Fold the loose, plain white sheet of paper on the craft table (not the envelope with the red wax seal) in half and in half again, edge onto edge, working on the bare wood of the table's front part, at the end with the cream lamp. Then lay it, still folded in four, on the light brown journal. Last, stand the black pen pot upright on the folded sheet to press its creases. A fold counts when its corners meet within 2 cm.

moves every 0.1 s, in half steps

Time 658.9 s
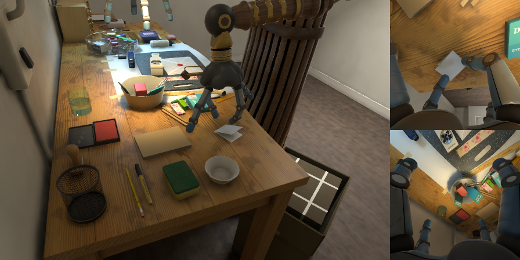C537 R453554483500600500538500407195t500390679i609500679m500609679r391500679e461490587 L528610416516597484432523569047t500533679i646500657m500466679r354500657e613515459

L509506494475500474500e454512503
L508504493475500474500e450512504
L508506493476500477500e451512510
L507512495484500486500e465508509
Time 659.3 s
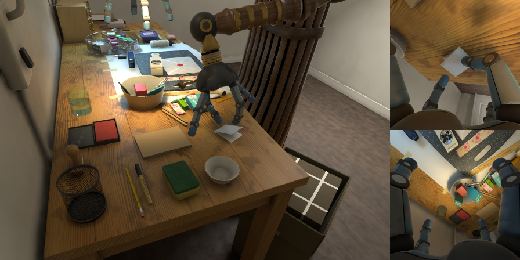C537 R453554483500600500538500407195t500390679i609500679m500609679r391500679e461490587 L530611414533588467438547563047t500533679i646500657m500466679r354500657e604517460

L506518499
L506520499502500502500
L506518499509500508500
L507512497515500517500
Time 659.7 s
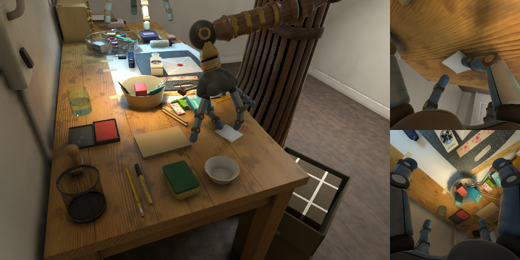C537 R453554483500600500538500407195t500390679i609500679m500609679r391500679e461489587 L531616413533589468437546563046t500532679i646500657m500466679r354500657e603517461

L507508495522500523500t500502500
L509508494526500524500t500504501e542486486
L507510495525500526500t500505502e540486486
L507510495525500526500t500506502
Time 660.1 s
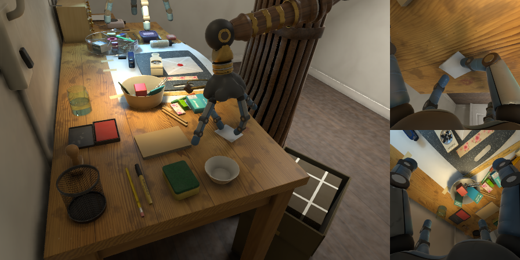C537 R453554483500600500538500407195t500390679i609500679m500609679r391500679e461489587 L532618412516597484431523569043t500529677i646500657m500466679r354500657e613514458

L507510495523500525500t500508503
L505508497517500518500t500509503
L504506499510500510500t500509504
L502506500507500508500t500509504
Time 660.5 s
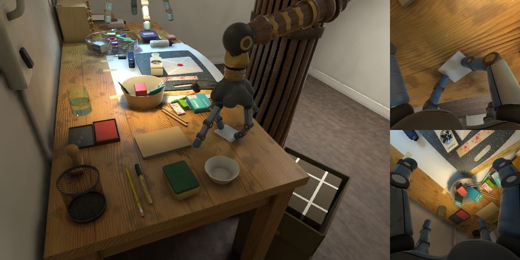C537 R453554483500600500538500407195t500390679i609500679m500609679r391500679e461489587 L533619411503600497429504571045t500531677i646500657m500466679r354500657e618513458

L502506502505500507500t500509504
Lt500509504
L501504504502500500500t500509504
hold
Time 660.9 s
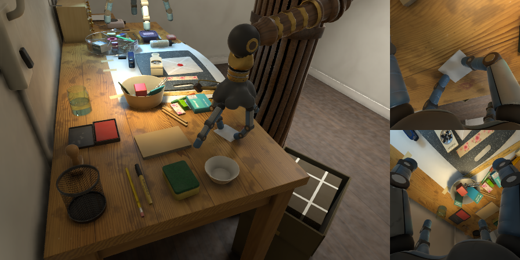C537 R453554483500600500538500407195t500390679i609500679m500609679r391500679e461489587 L533619411500600500429500571045t500533678i646500657m500468678r354500657e619512458

L499506504m500498501
L499504504498500498500t500510503m500497501
L499502504493500494500m500496501
L499500506488500489500t500504502m500499501e487504495
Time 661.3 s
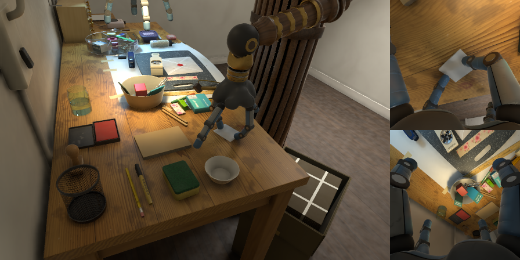C537 R453554483500600500538500407195t500390679i609500679m500609679r391500679e461489587 L533619411501600499429502571049t500535679i646500657m500466679r354500657e619513458

L496500507490500490500t500499500i498500502m500502499r502500502
Lt500498500i497500503m500503499r503500503
Lt500500501i501500500m500502499r501500500
L502502502t500501501i499500500m500501500r501500500
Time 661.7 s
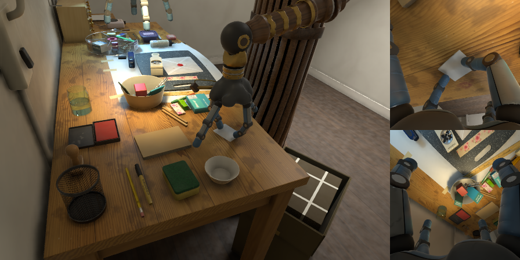C537 R453554483500600500538500407195t500390679i609500679m500609679r391500679e461490587 L532619412505600495429507570044t500532678i644500659m500467678r356500659e617513458

Lt500500501i501500499r498500498
Lt500501500r497500497
Lt500501501r495500495
Li503500497r497500497
L503502503500502500500t500501501i502500498r497500497
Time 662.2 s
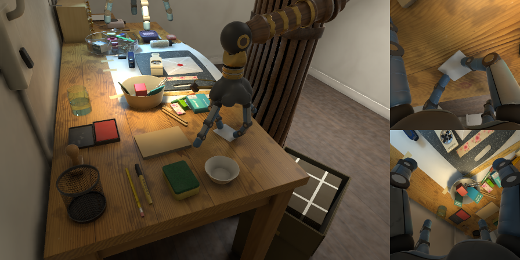C537 R453554483500600500538500407195t500390679i609500679m500609679r391500679e461489587 L532619412505600495429507570043t500531678i642500661m500468678r359500662e617513458

L504504501505502505500r497500497
L504506499510500510500i502500498m500501500r497500497
L506504499514500513500i505500496r494500495
L504498499512500513500t500506501m500497500r493500494
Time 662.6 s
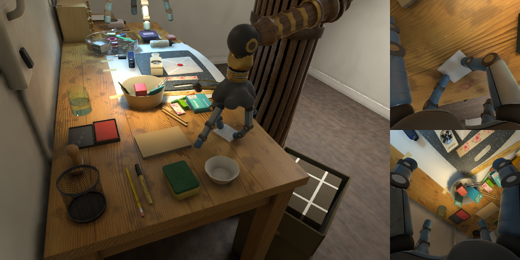C537 R453554483500600500538500407195t500390679i609500679m500609679r391500679e461490587 L533619412498600502429497571043t500531678i641500662m500469678r361500663e620512458

L499498504507500508500m500495501
L496500507t500503500i504500496m500494501
Lm500494502
Li503500497
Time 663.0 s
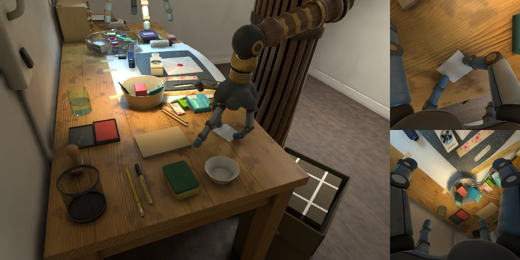C537 R453554483500600500538500407195t500390679i609500679m500609679r391500679e461490587 L532619412495600505429493571050t500536679i643500660m500466678r354500658e620512458

Li504500496m500496502
Lt500499500i503500498m500499501r501500500
Li502500498r501500501
Li501500499r502500501
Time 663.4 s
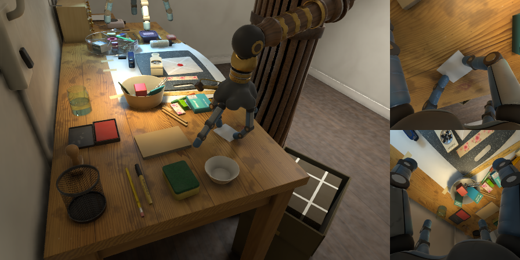C537 R453554483500600500538500407195t500390679i609500679m500609679r391500679e461490587 L532619412495600505429494571049t500535679i644500659m500466678r357500660e620512458

L499502504500500500500i499500501m500500501
L499504504495500495500i497500502
L497506503491500492500t500499500i498500502r501500501
L497506505493500494500
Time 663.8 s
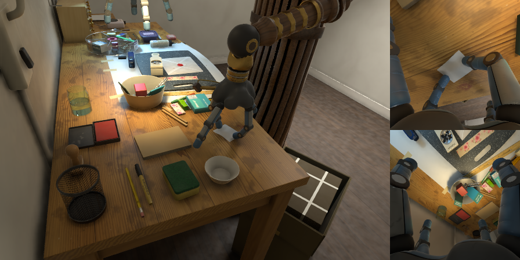C537 R453554483500600500538500407195t500390679i609500679m500609679r391500679e461490587 L532619412499600500429499571048t500534678i643500661m500467678r357500660e619513459

L499506504
L502508502i501500499
Le493500492
Lr499500500
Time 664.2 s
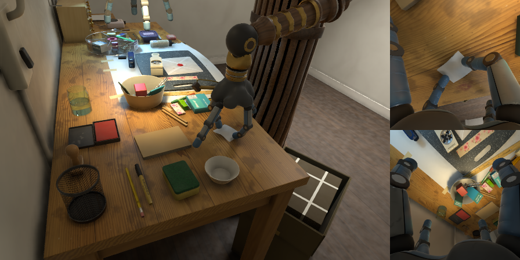C537 R453554483500600500538500407195t500390679i609500679m500609679r391500679e461489587 L532619412500600500429500571047t500533678i642500661m500466678r358500661e619513458

hold
Lt500499500m500501500
Lt500496499i501500499m500506498
Lt500493497i497500502m500510496r504500503
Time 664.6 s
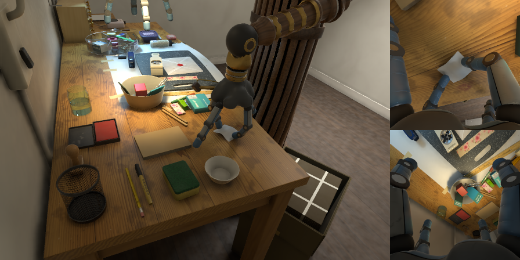C537 R453554483500600500538500407195t500390679i609500679m500609679r391500679e461489587 L531619412499600500429500571043t500531677i641500662m500469677r359500662e619513458

Li494500505m500510496r507500505
L504506501i493500505r508500506
Lt500498500i495500504r505500504
Li496500503r501500501
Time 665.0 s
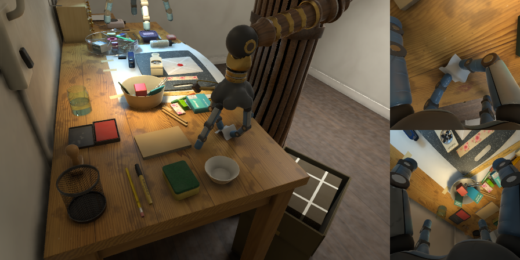C537 R453554483500600500538500407195t500390679i609500679m500609679r391500679e461489587 L531620412499600500429499571029t500525675i632500669m500476674r370500671e619513458

Li495500503m500502500
Li497500502r501500500
Lt500500501
Lt500499501i497500502m500502500
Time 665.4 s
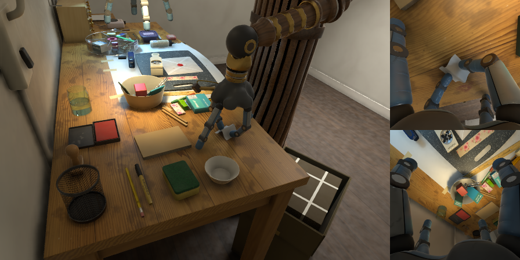C537 R453554483500600500538500407195t500390679i609500679m500609679r391500679e461489587 L531620412499600500429499571027t500524675i629500671m500477674r375500674e619513458

Li497500501r497500498
Li498500501m500502500
Lt500499500i499500501m500502499
Lt500499500i496500502m500502499
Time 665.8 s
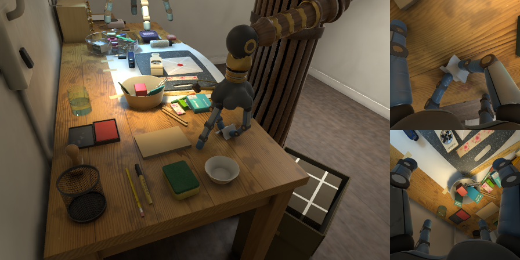C537 R453554483500600500538500407195t500390679i609500679m500609679r391500679e461489587 L532620412499600500429499571024t500523675i627500672m500479674r375500673e619513458

L504500501t500499500i497500501
Li501500499m500502500
L502498502i498500500
L502496502i496500502
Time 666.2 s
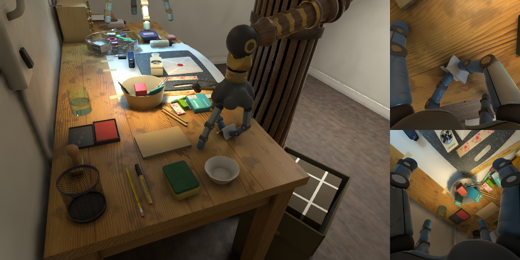C537 R453554483500600500538500407195t500390679i609500679m500609679r391500679e461489587 L532620412499600500429500571022t500522675i623500674m500481674r374500673e619513458

L502496502t500499500
Li495500502m500501500
hold
L500496502t500499500i497500501m500502500
L500494502i498500501
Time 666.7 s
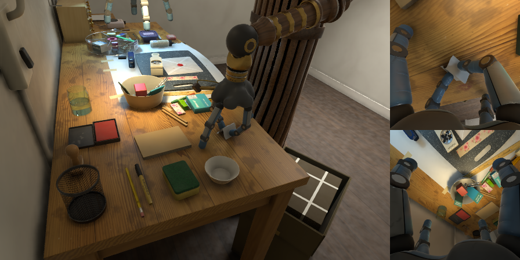C537 R453554483500600500538500407195t500390679i609500679m500609679r391500679e461490587 L532619412500600500429500571020t500521675i617500677m500481674r374500673e619513458

L502492502t500498500
L502492502m500502499
Lt500498500
hold
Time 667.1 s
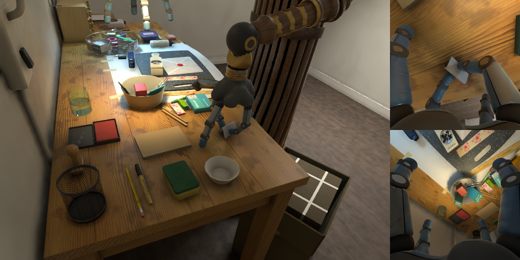C537 R453554483500600500538500407195t500390679i609500679m500609679r391500679e461490587 L532618412500600500429500571016t500519675i615500677m500483673r374500673e619512458

hold
Lt500499500m500501500
hold
Lt500499500m500502500
Lt500499500
hold
Lt500498500m500502500
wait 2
Lt500498499m500502499
hold
